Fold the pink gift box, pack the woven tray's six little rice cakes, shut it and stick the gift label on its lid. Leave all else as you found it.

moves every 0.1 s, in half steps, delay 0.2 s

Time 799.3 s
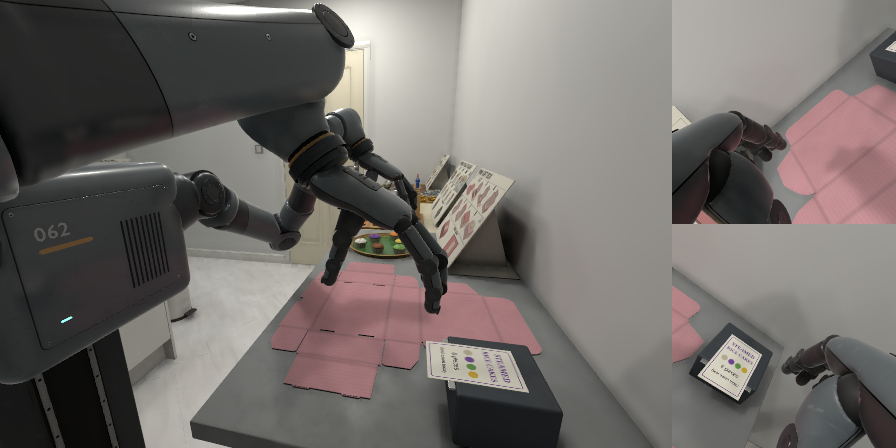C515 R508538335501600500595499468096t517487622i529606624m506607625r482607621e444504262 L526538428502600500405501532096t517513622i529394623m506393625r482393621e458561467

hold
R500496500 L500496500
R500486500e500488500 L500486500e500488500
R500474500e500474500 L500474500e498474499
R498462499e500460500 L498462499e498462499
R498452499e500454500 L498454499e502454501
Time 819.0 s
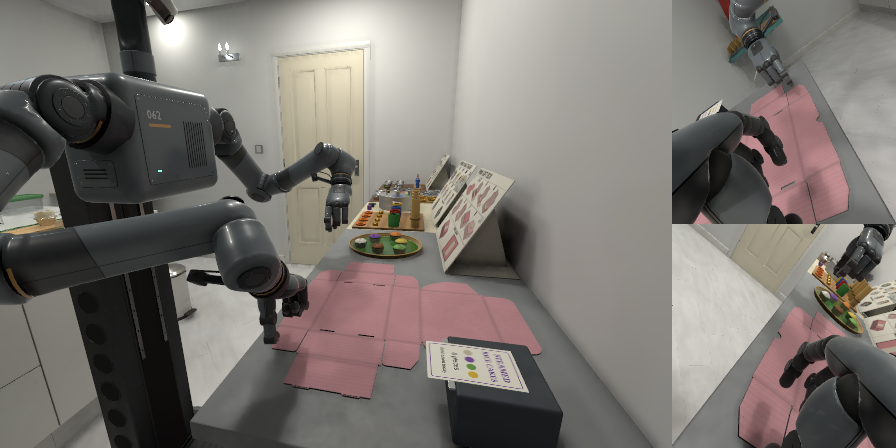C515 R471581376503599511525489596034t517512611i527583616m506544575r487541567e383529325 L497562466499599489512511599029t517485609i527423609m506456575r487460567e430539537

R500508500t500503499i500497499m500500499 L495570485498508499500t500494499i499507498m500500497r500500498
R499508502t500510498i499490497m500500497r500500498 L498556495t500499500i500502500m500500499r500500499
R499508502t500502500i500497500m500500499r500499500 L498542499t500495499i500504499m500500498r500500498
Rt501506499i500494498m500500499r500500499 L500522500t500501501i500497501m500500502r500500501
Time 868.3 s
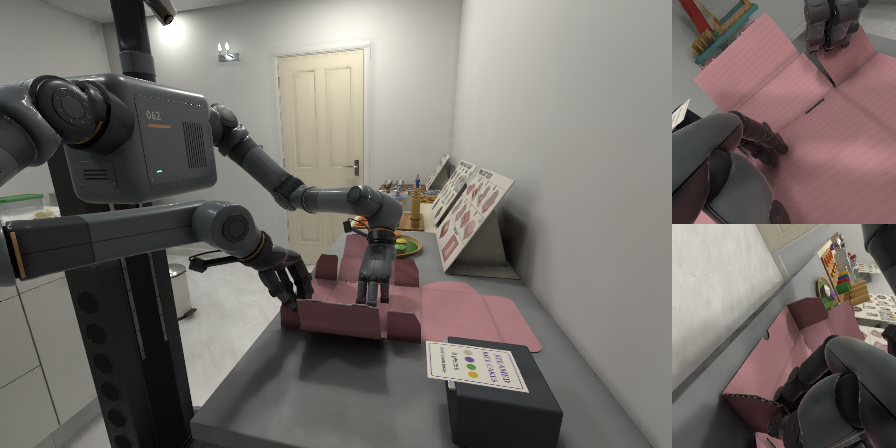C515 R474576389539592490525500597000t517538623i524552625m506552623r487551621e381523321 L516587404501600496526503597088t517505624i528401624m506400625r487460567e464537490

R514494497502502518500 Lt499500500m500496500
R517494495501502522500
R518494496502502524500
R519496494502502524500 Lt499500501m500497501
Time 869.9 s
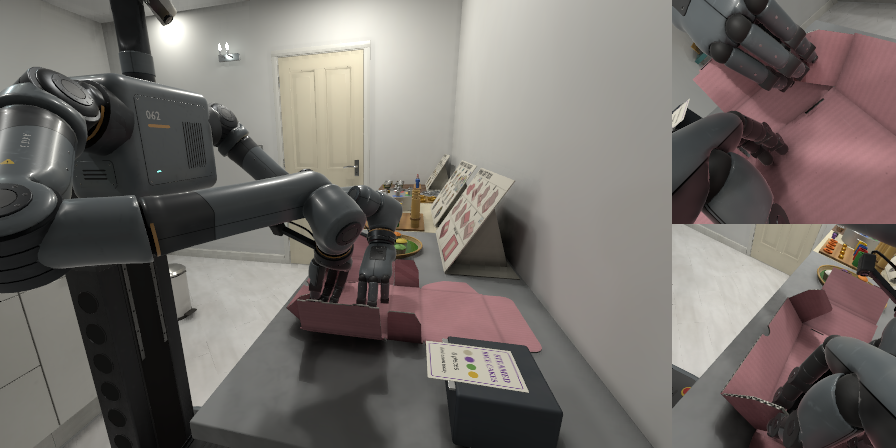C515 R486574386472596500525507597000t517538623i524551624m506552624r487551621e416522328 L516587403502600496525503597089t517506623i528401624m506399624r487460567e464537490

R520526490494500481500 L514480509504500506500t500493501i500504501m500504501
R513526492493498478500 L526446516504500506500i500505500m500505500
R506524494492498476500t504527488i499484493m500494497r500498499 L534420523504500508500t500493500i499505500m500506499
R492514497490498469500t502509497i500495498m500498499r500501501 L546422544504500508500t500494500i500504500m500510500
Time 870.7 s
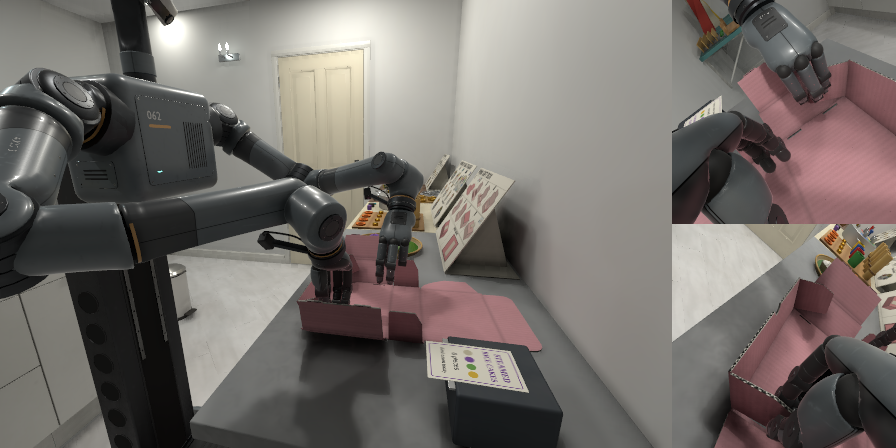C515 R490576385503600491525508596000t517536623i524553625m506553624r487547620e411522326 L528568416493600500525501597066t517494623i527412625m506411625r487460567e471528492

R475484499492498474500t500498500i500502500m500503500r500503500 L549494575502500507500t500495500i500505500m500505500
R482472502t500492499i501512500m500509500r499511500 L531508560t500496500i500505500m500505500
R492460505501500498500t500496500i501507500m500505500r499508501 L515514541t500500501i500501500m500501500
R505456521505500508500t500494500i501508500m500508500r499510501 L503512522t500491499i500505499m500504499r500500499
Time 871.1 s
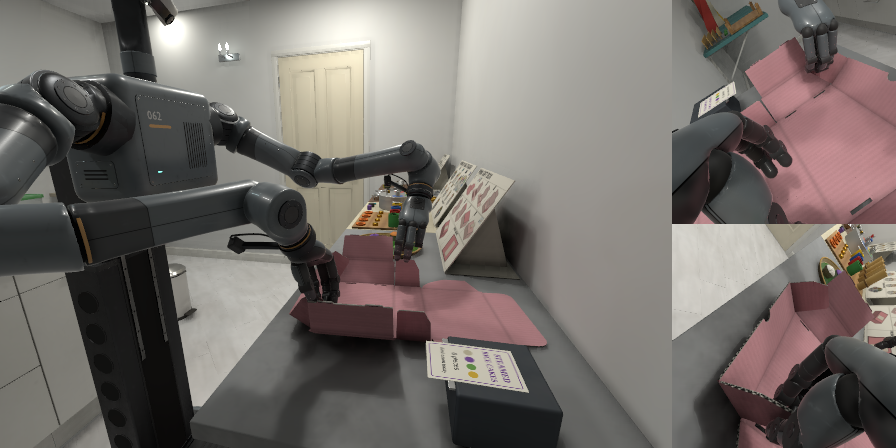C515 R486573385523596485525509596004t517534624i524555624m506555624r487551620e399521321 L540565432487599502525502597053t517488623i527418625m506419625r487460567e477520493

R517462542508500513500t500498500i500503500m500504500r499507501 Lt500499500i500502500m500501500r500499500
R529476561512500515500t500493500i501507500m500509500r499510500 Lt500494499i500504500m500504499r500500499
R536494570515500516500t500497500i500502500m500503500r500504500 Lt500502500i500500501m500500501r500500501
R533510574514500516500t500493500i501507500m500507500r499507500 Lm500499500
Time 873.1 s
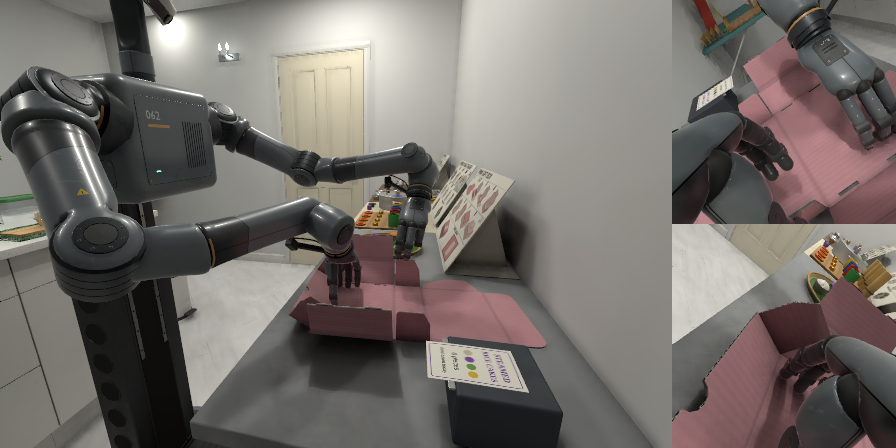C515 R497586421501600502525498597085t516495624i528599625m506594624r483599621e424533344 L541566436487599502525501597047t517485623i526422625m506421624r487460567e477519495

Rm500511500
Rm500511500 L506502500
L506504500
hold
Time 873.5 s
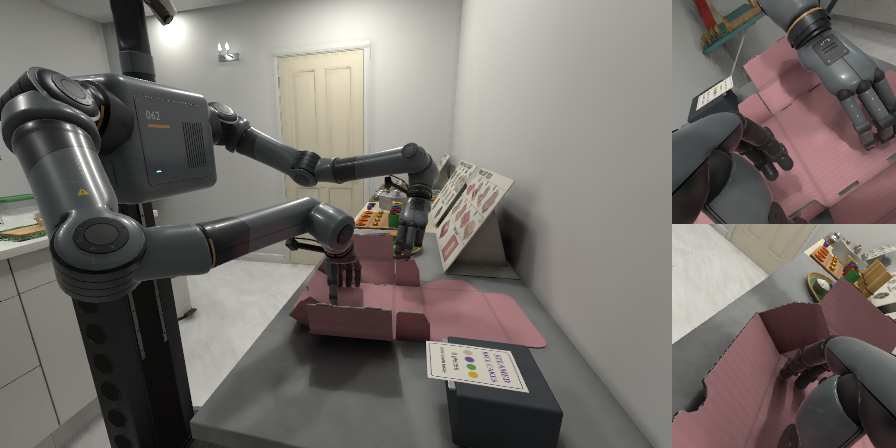C515 R497587421501600502525498597088t517495624i528599625m506600624r483599621e424533344 L541566436487599502525501597047t517485623i526422625m506421624r487460567e477519495

Rm500505500
Rm500504500
Rm500503500
Rm500502500 L504508501t500498500i500501500
Rm500502501 L504518499499496502500t500492500i500504500m500503500r500500498
Rt501498499m500501501 L503528499499492502500t500497500m500504500r500500499
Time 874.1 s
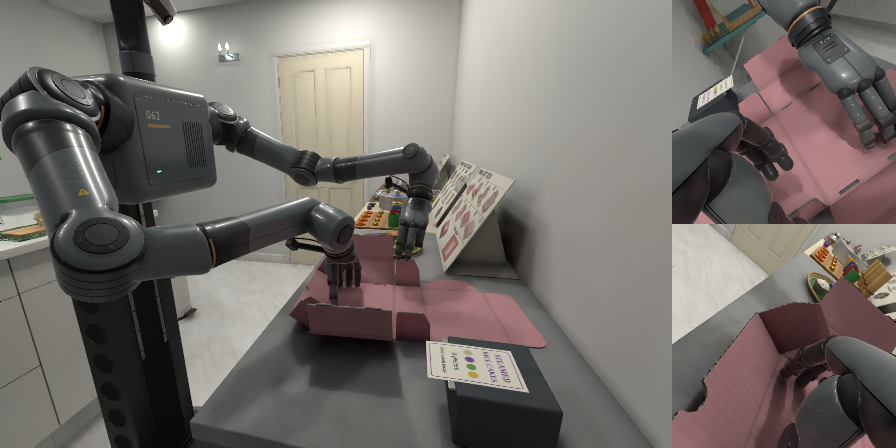C515 R497587421501600502525498597090t517494624i528599625m506602624r483599621e424533344 L541567436487599502525501597047t517485623i526422625m506421624r487460567e477519494

R498520495 L503530497500490500500t501491499i500505499m500505499r500500499
Rm500500501 L503528497t500499500i500502500m500501500r500500501
L501526496t500497500i500504500m500504500
Rm500499501 L501520496t500494501i499509501m500509501
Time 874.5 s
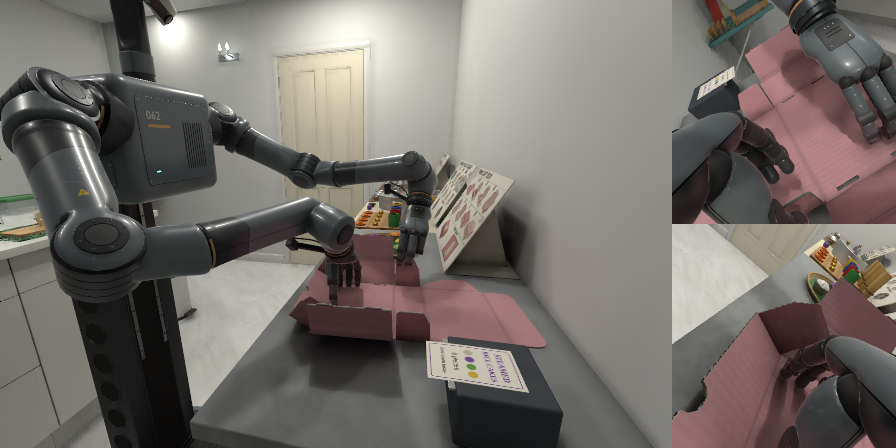C515 R497587421502600502525497597090t517494623i528599625m506602624r483599621e424533344 L541572436487599501520502598035t517477623i526427624m506426624r487460566e476521494

Rt500499500 L501514496t500492500i499507500m500511500
Rm500498501 L501508496t500497500i499506500m500505500
Rt500500501 Lt500497500m500504500
Rm500498501 Lt500494498i500505499m500503499r500500499
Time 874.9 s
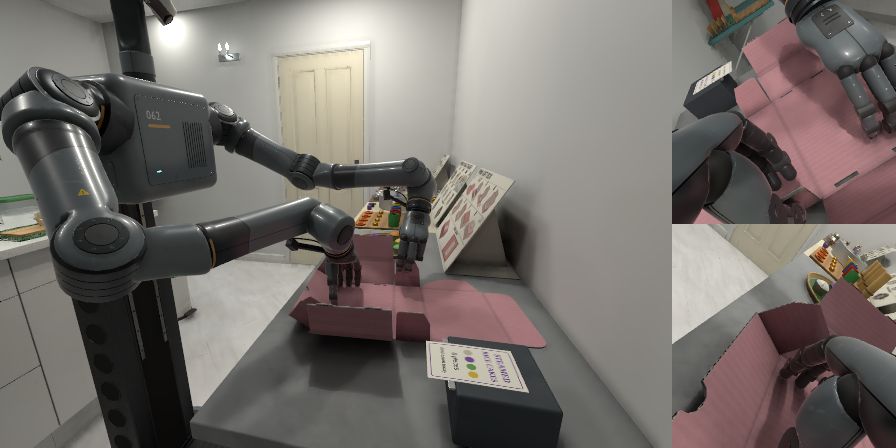C515 R497587421502600503525497597091t517493623i528599625m506602624r483599621e424533344 L541575436487599501520502598020t517471624i525434625m506435624r487460567e476521493

Rm500497501 Lt500499500i500503500m500502500r500501500
Lt500497500i500505500m500504500r500501500
Rt500503501i500498501m500498501 Li500504500r500500501
Rt500507502i500496501 Lt500497501i499505500m500504501
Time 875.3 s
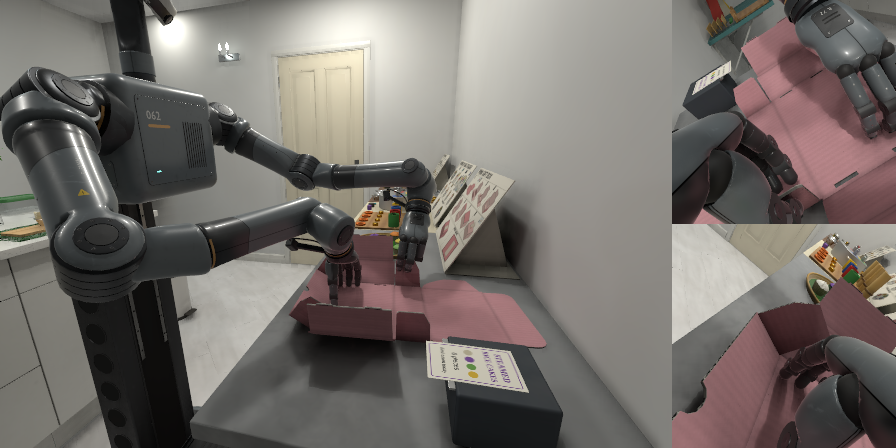C515 R497587421502600503525497597090t517494624i528599625m506601624r483599621e424533344 L541576436487599501520502598014t517468623i525439625m506438624r487460566e476522493

Rt500512502i500493501m500496500 Lt500497500i500505500m500505500
Rt500517503i499492501m500494501 Lt500496500i500505500m500505500
Rt500519502i500492501m500493501 Lt500495500i500505500m500506500
Rt501516502i500494501 Lt500495500m500505500
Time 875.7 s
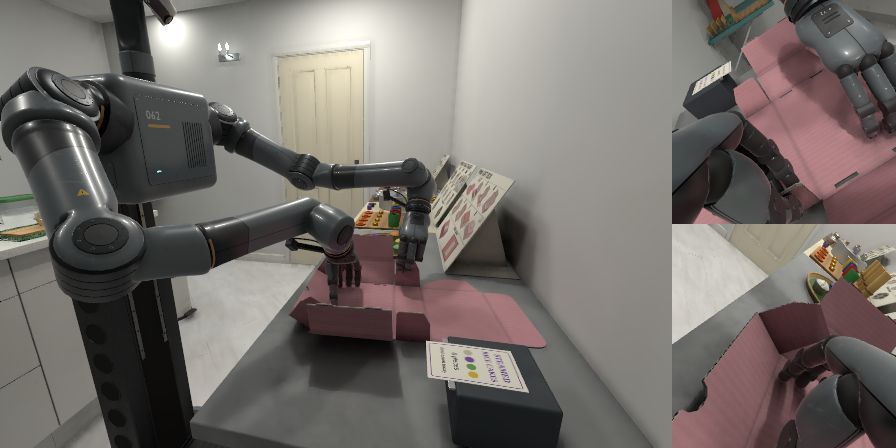C515 R497587421501600502525498597087t517495624i528595626m506602624r483599621e424533344 L541576436487599501520502598005t517466624i524445625m506443625r487460567e476522493

Rt501516502i500494501 Lt500493498i500504498m500503498r500500499
Rt501514502 Lt502480491i499511495m500508494r500500497
Rt501511501i500497500m500495500 Lt505468484i499517492m500514491
Rt501510501i500498500m500496500 Lt505467482i499518491m500515491r500500497
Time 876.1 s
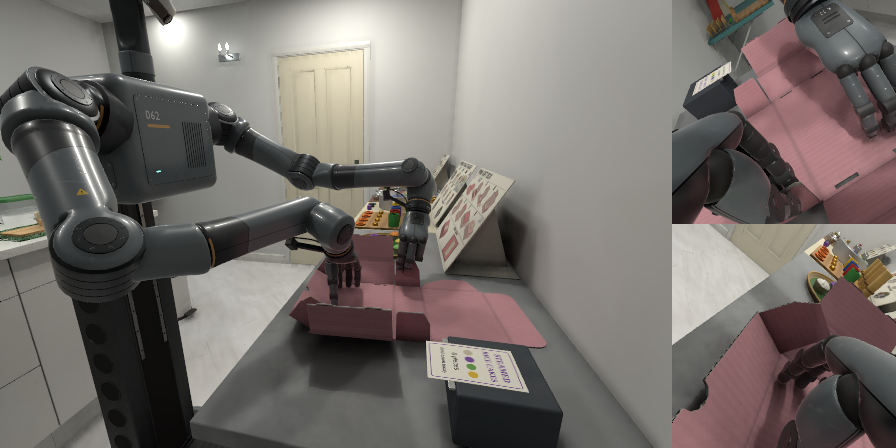C515 R497586421501600502525498597083t516498625i528593626m506601624r483599621e424533344 L541575435487599501520502598000t517463624i524447625m506447625r487460567e476522493

Rt501509501 Lt505467483i498520491m500516491r500500497
Rt501507501i500499500 Lr500500497
Rt501505501i500501500m500498501 Li498520490r500500497
Rt501503501i500502500 Lr500500497
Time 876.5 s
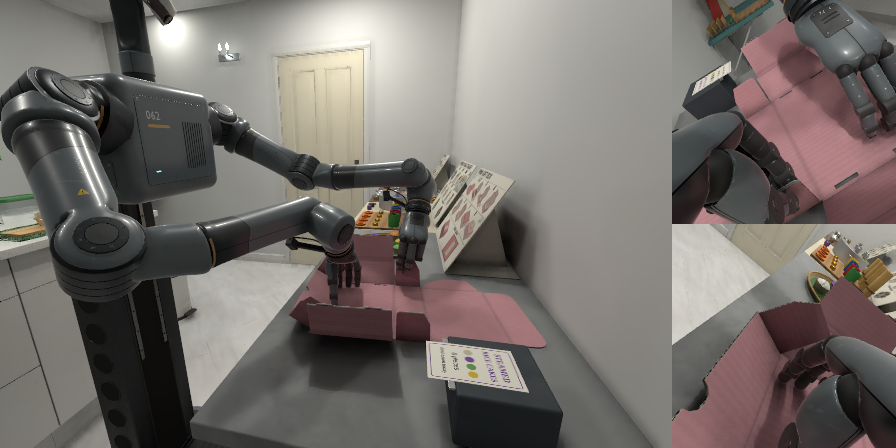C515 R497586421501600502525498597083t516497624i528594626m506599624r483599621e424533344 L541576435487599501520502598000t516461623i524448625m506448624r487460563e476522493

Rt500501500i500503500m500499501
Rt500500499i500503499 Lm500515491r500499497
Rt500501500 L502500501501498496500
Rt500501500 L499500502501498492500
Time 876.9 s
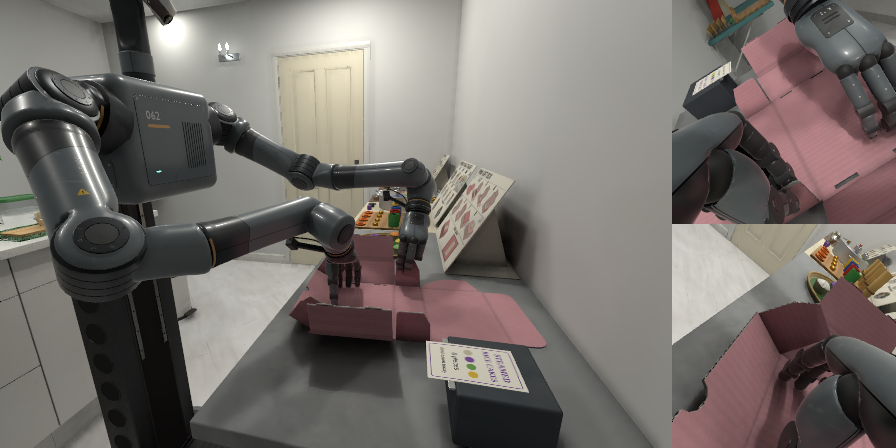C515 R497586421501600502525498597084t516496624i528596626m506599624r483599621e424533344 L541576435487599501520502598000t516461623i524448625m506448624r487460559e476522493

Ri500501500 L497498501500500487500t506467482r500499499
Rt501500500i500501500 L496498501500502487500
Ri500501500 L495498502500500487500
Rm500501500 L495498502502500484500
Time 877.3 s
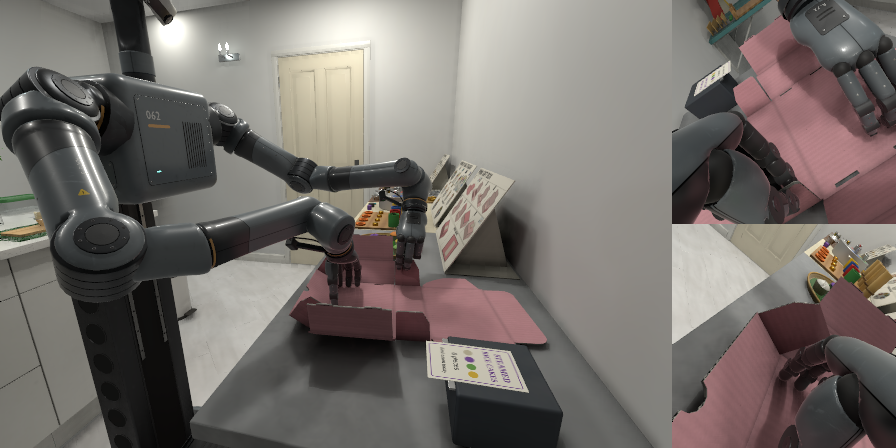C515 R497586421501600502525498597086t516495624i528597625m506598624r483599621e424533344 L540575435494600501520501598000t516461623i524448625m506448624r487458557e474524497

L490500503500502481500
L488500504501502479500
L486498503502500477500
L486498503502500477500
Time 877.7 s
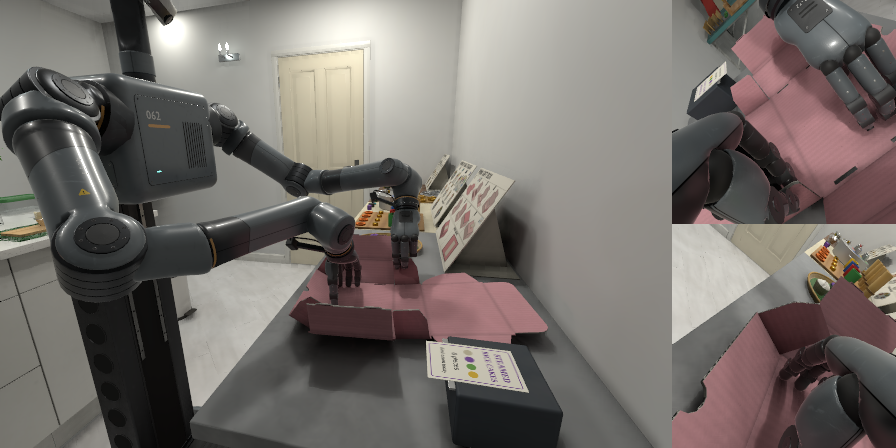C515 R497586421501600502525498597086t516495624i528598625m506598624r483599621e424533344 L538575436506600501520498598000t516461623i524448625m506448624r487458557e470529503

L486500503502502477500
Ri500501500 L486502503502502477500
L484502503500502477500
L484504503499502478500
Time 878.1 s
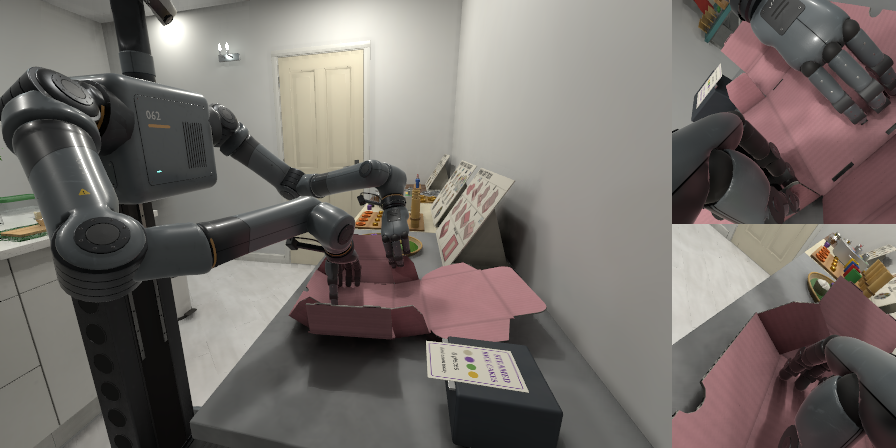C515 R497586421501600502525498597086t516495624i528598625m506598623r483599621e424533344 L536574436523597501520494598000t516461623i524448625m506448624r487458557e464533510

L484506503497502478500
L484508503497502478500
L483506505497502478500
L483508505497504478500
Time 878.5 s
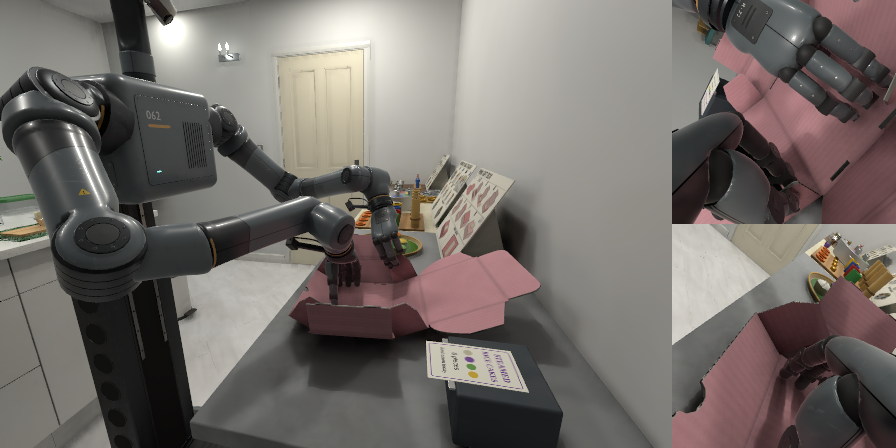C515 R497586421501600502525498597087t516495624i528599625m506598623r483599621e424533344 L533574437539592499520492598000t516461623i524448625m506448624r487458557e457537516

L480512503499504480500
R498518493t500503500i500497500m500500501r500498500 L478518503499502485500
R497504484498500499500t500507501i500495500m500499501 L476520502500500489500
R496484471497498497500t501513502i499492501m500497501r500495500 L476520502499500496500t507467482m500513492r500499499
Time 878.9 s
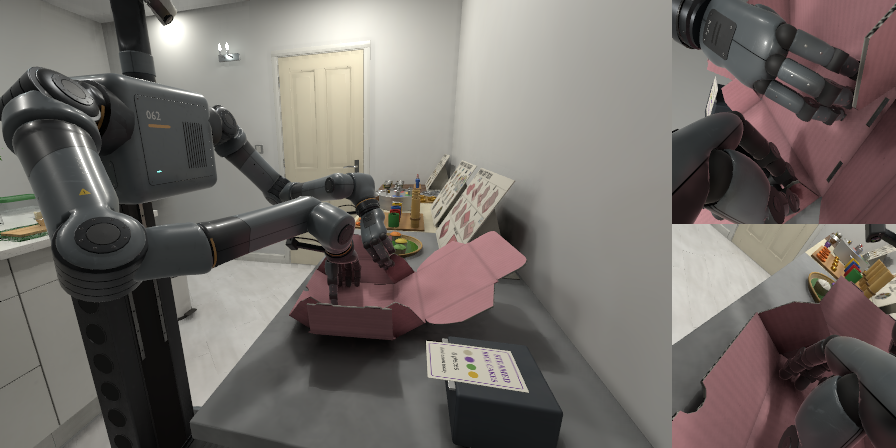C515 R497587421501600502525498597087t516495624i528599625m506598624r483599621e424533344 L530575437552585497521491597000t516461623i524448625m506448624r487458557e450540521

R493452455497496490500t501523501i499487501m500491501
R488424445498494489500t502534497i499480500m500488500r501494500 L493516502
R476420436497494486500t502532495i499481499m500489500r501494500
R467424433495494483500t499483499i501506499m500499500r500496500
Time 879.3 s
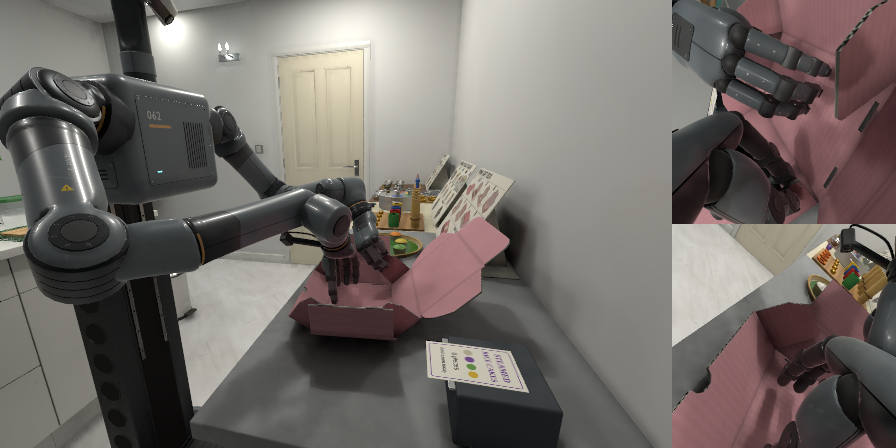C515 R496580414506600500522499597059t517514625i527586626m506593625r483594621e422531340 L527576437556583495520492598000t517461623i524448625m506449623r486457556e445542523

R457430425495496483500t498477501i501508499m500497500r501493500
R450440420495498483500t499487501i500501500m500491500r501487500
R453462419495500483500t500501499i500495500m500491500r501490500
R459486424497500486500 Li498521490m500512494
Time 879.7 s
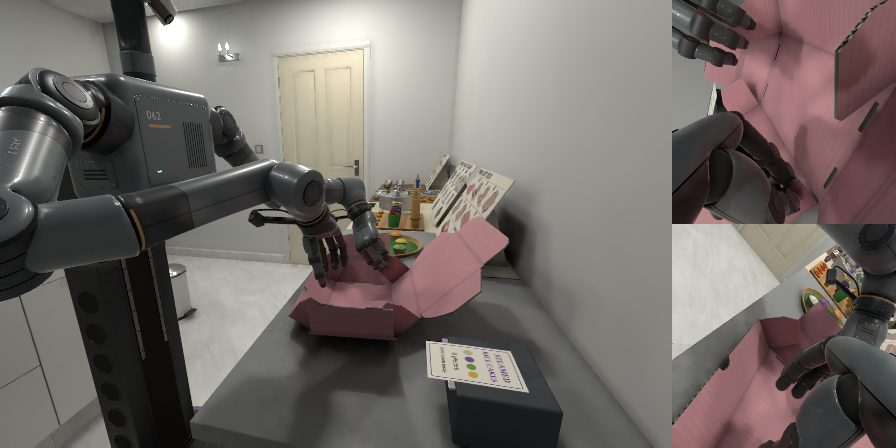C515 R488564399519598497519499598056t517512624i527583625m506586625r484586621e410523326 L527576437556583495520492598000t517461623i524448625m506449623r486457556e445542523

R473502439497500490500
R485510459498500495500
R495508479
R498504493
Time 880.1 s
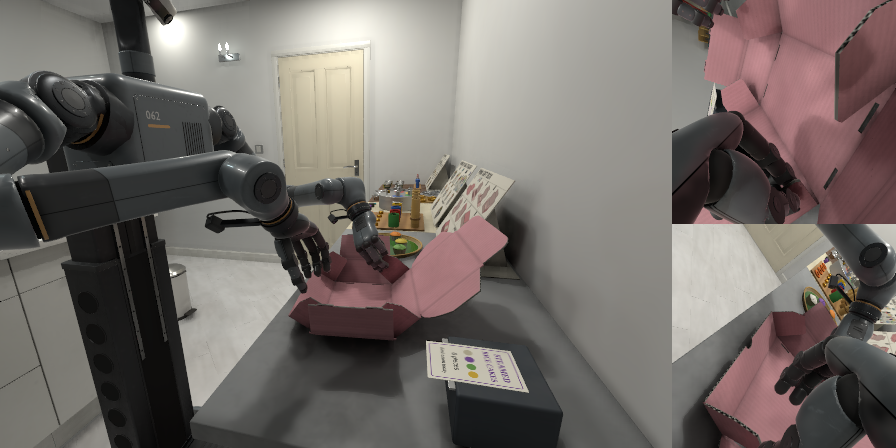C515 R481561384528596495519499598046t517516624i526578625m506579625r485579621e393515317 L526576437556582495520491598000t517461623i524448625m506449623r486457556e445542523

R500502500500500500500
hold
hold
hold
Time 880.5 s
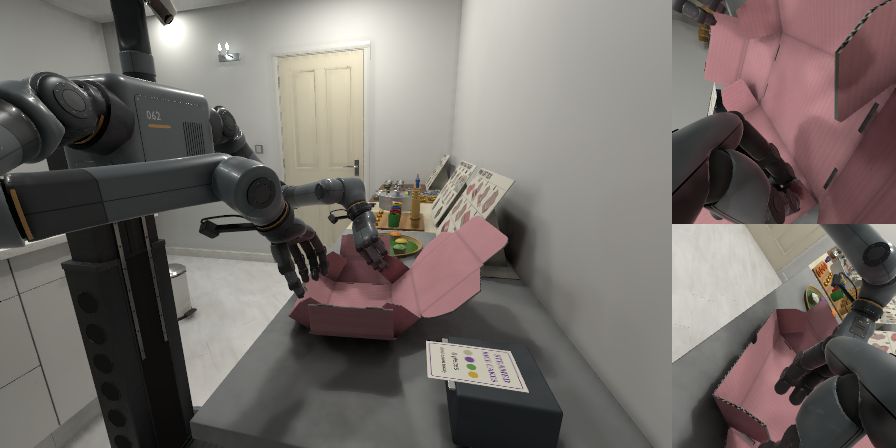C515 R480562382529596495519500598046t517516624i526578625m506579625r485579621e390513316 L527576437556583495520492598000t517461623i524448625m506449623r486457556e445542523

hold
hold
R501500503
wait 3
R503514503493498495500t500499500i500499500r500497500
R504528506486496491500t500506499i500495499m500497499r500495500 Li498522488m500511494
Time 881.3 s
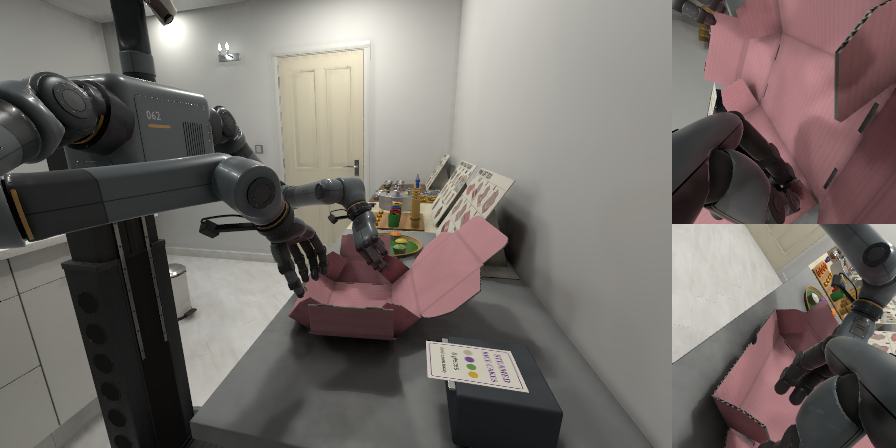C515 R480562383529596495519500598046t517516624i526578625m506579625r485579621e390514316 L527576437556582495520492598000t517461623i524448625m506449623r486457556e445542523

R504534506483496489500t500501500i500497500m500497500r500498500
R504534506485496488500t500505500i500495500m500493500r500495500
R508532503490498488500t500508500i500495500m500490500r500495500
R510530502494498487500t500511500i499493500m500494500r500495500
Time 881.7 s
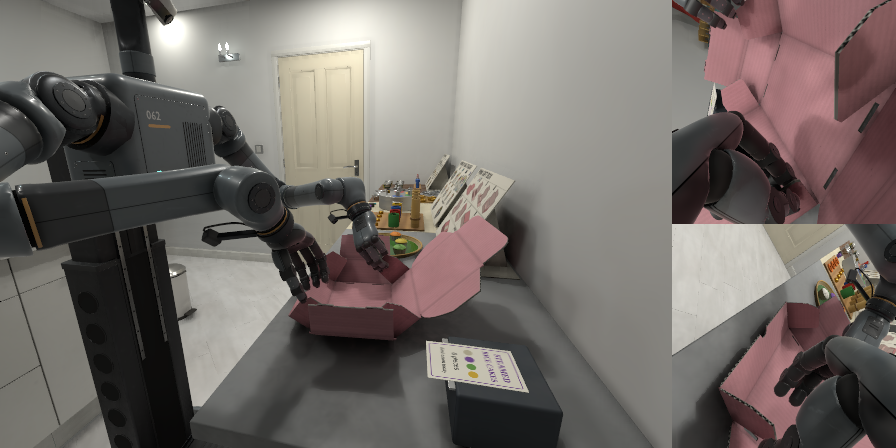C515 R481566383534593488517507598041t517518623i526575625m506576624r485575621e391516317 L527576437556583495520492598000t517461623i524448625m506449623r486457556e445542523

R515528501496498488500m500495500r500495500
R518522502497498490500t500503500i500495500m500495500r500495500
R514514503500500494500t500502500i499495500r500495500
R508506501t500501500i500498500m500499500r500496500
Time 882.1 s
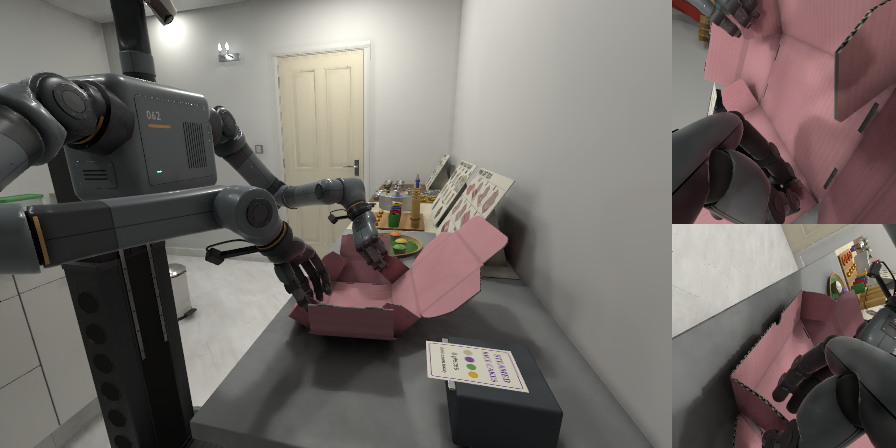C515 R483573383542589483516511598024t517528623i525568625m506568625r485569621e390520319 L527576437556582495520492598000t517461623i524448625m506449623r486457556e445542523

Rt500509498i500494498m500498499
Rt500501500i500498500m500499500
Rt500502500i500498500m500499500r500496500
Rt501511497i499493498m500496499r501494500
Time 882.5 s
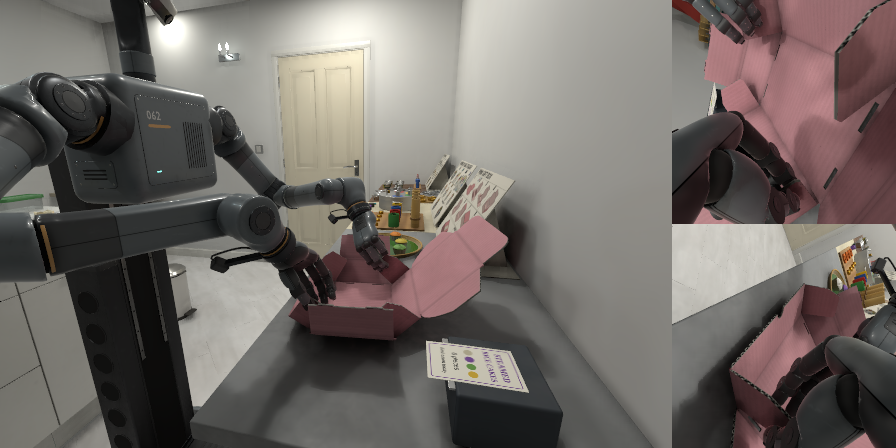C515 R485574384545588483516510598016t517531623i525563624m506564624r486564621e390522320 L527576437556582495520492598000t517461623i524448625m506449623r486457556e445542523

Rt503525490i499485494m500492497 Lm500510495
Rt500500501i500498501m500496501r500496500
Rt499490503i500506502m500498502r501494500
R503502499t500498501i500501500m500502501r500499500
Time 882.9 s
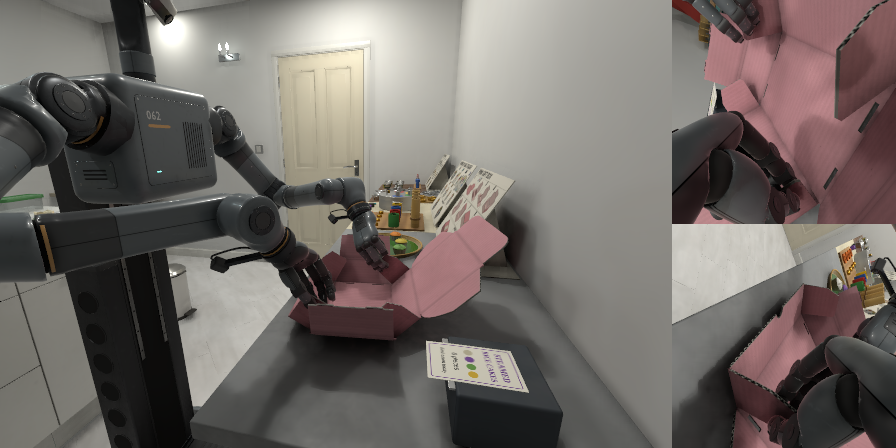C515 R485574384545588483516510598001t518541621i524557623m506559623r486559621e390522320 L527576437556582495520492598000t517461623i524448625m506449623r486457556e445542523

R503502499t502518493i499490496m500495497r500498500
Rt504532486i498481493m500491496
Rt504529485i499482493m500491496
Rt504526486i499482492
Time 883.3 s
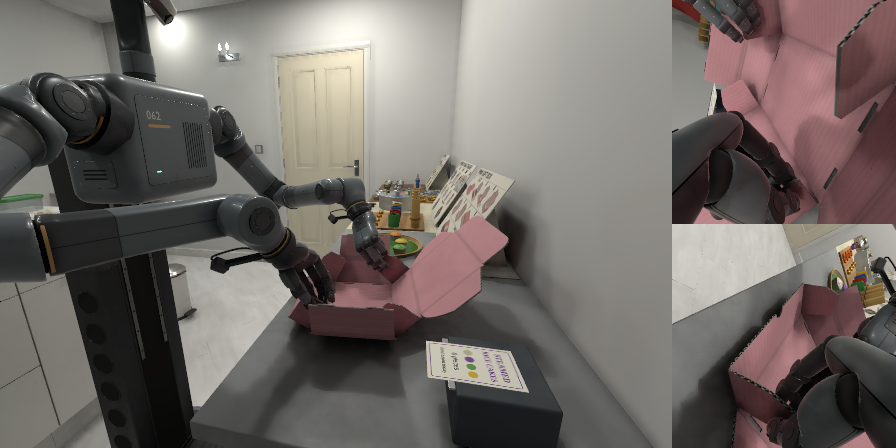C515 R485575383545588483517510598001t518540621i524557623m506557624r487555621e390522320 L527576437556582495520492598000t517461623i524448625m506449623r486457556e445542523

Rt504526486i498481491m500490496r500499500
hold
hold
hold
hold
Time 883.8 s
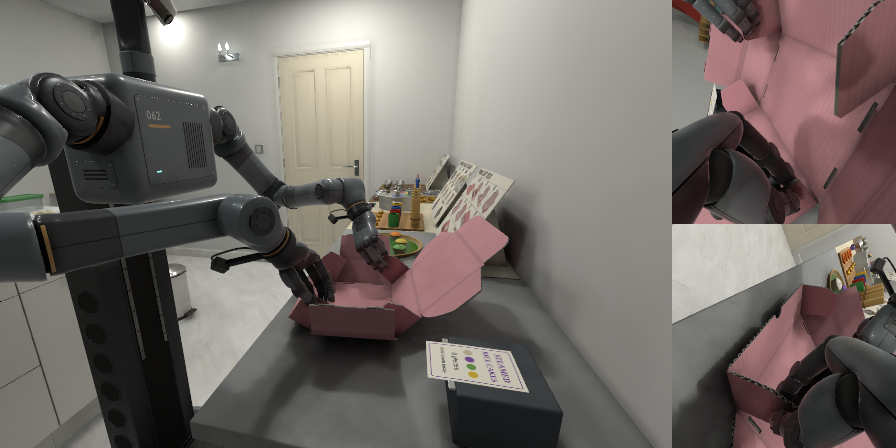C515 R485575384545588484516510598000t517543621i524557624m506556624r487553621e390522320 L527576437556582495520492598000t517461623i524448625m506449623r486457556e445542523

hold
R501500498
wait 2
Li498523488m500509496
R502502501499500502500t504525487 Lt507468483i498522488
R504502499500500506500t504524488i499483492m500492495 Lt506469485i498521489m500508497
R509502499502502513500t504522489i499484493m500492496 Lt506471486m500507497
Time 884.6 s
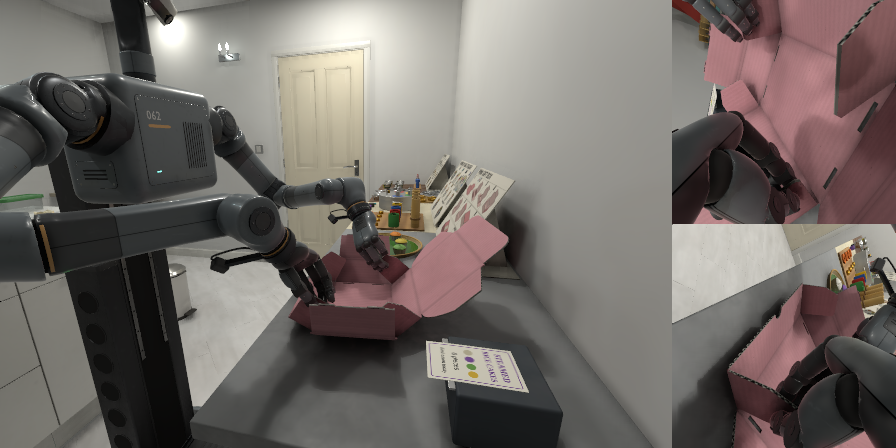C515 R485574383545588484516510598000t517543621i524557624m506556624r487553621e390522320 L527576437556582495520492598000t517461623i524448625m506449623r486457556e445542523

R514504497503502516500t504521490
R516506497503502516500 Lt506472487i498520490m500506497
R514508497502502518500t503520491i499485494m500493497
R513508498502502518500 Lt506473487i498519490m500505498
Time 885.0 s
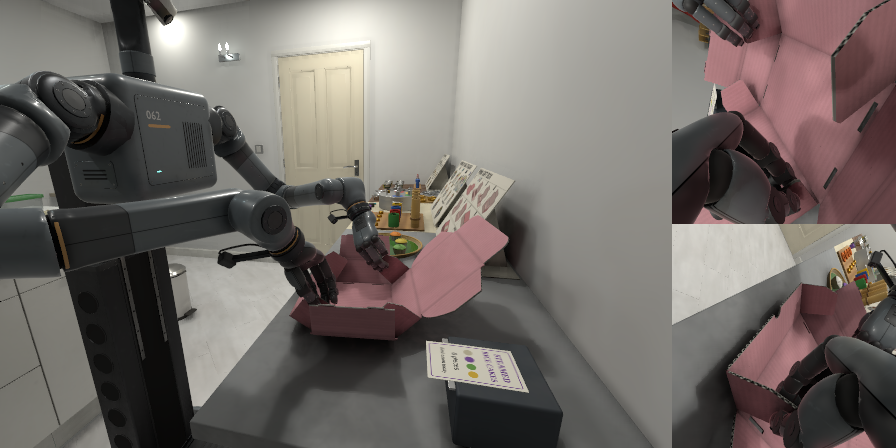C515 R487575383537592485516510598000t517542621i524557624m506556623r487553621e394521320 L526576437556582495520492598000t517462623i524448625m506449624r486457556e445542523

R514510497502502518500
R514512497502502518500i499486494
R516514497503502520500 Lt505473488
R516514497503502522500
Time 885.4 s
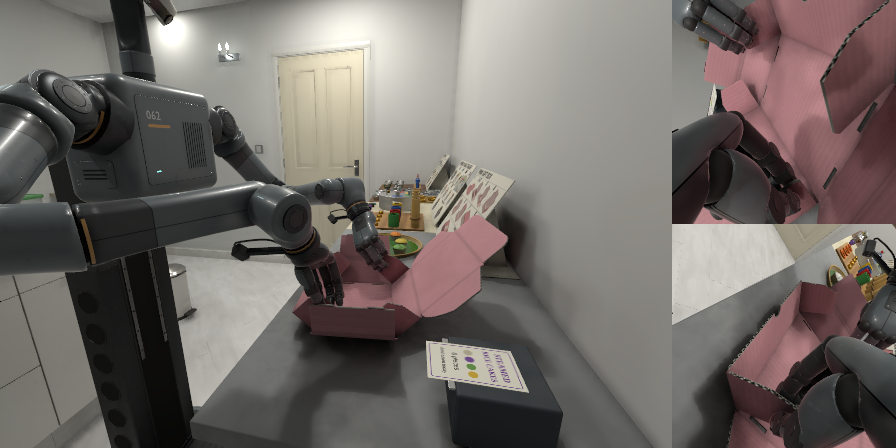C515 R489575383525596486517510598000t517542621i524556624m506556624r487553621e401521322 L526576437556582495520492598000t517462623i524448625m506449624r486457556e445542523

R516516497503502522500
R514516497503502522500 L499514502
R514518497505502523500
R515518495504502525500
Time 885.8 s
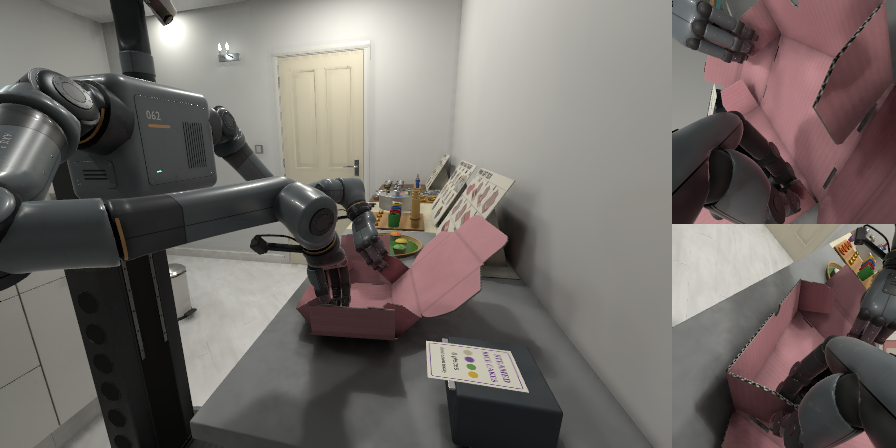C515 R492576383511599489516510598000t517542621i524556623m506556624r487553621e408521324 L526576437556582495520492598000t517462623i524448624m506449624r486457556e445542523

R517522495502502524500
R518528496503502522500 L499516502502500501500
R518532496506502519500 L493518502504500495500
R518534496507502515500 L487522502506500489500
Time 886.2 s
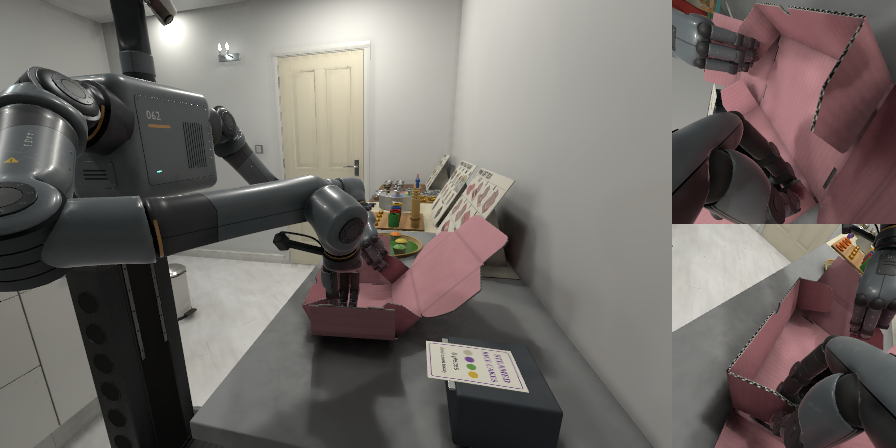C515 R495577383494599491516510598000t517542621i524556623m506557624r487553621e417521328 L526576437557582495520491598000t517462623i524448624m506449624r486457556e445542523

R516536497505502508500t505520491i499488495m500492496 L483526500505498485500
R510534497506500502500 L481530500506498483500
R503526497 L478534501506502483500m500504499
R501518498 L478538501504504482500
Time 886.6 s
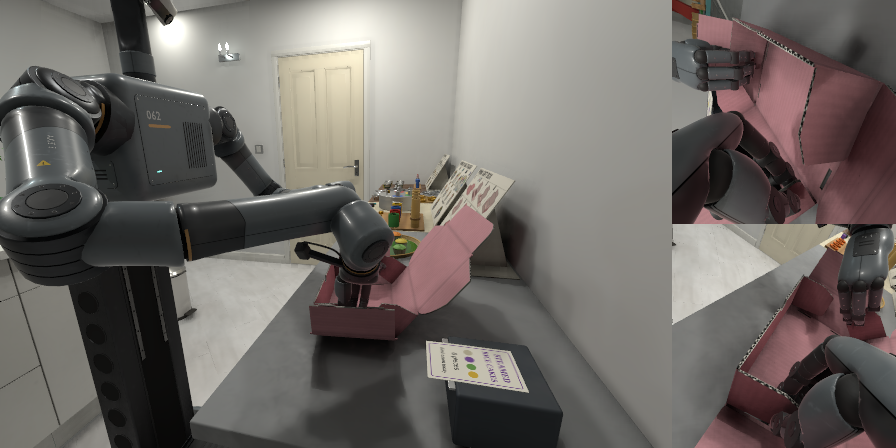C515 R499582382485599497517506598000t516542621i524555623m506557624r487553621e423522333 L524577437566576498518487597000t517462623i524448624m506449623r486457556e441544524

L480540501502502484500
L482540502500502487500
L489536502497502490500
L492528504497502490500
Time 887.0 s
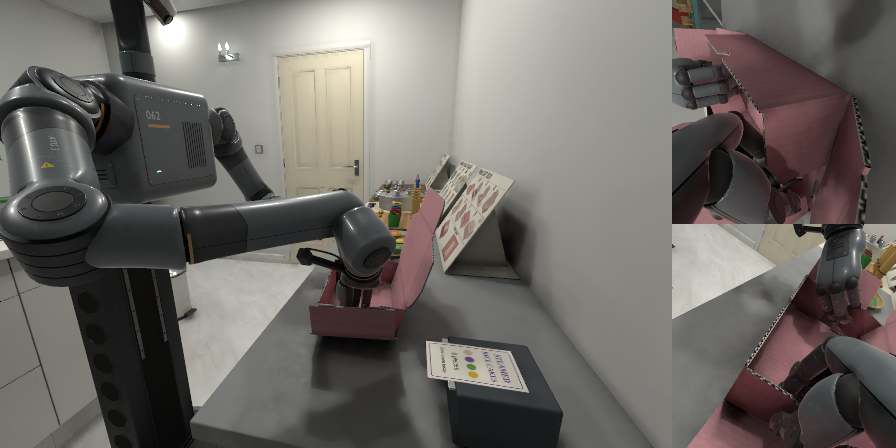C515 R499583382485599498517504599000t516542621i524555623m506557624r487553621e424523334 L520581437576565497518483597000t517462623i524447625m506449624r486457556e432547525

L497522503499504491500
L497518501499504491500
L499516502500502489500
Rt506520491m500491495 L497520501500502489500
